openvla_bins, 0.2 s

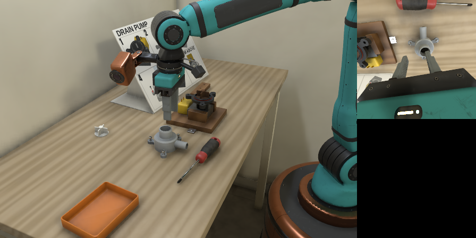R -21 -21 931, 0 88 48, -31 46 -83, 45. Camera 526, 0 -88 -48

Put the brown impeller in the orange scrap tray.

147 102 145 128 97 112 93
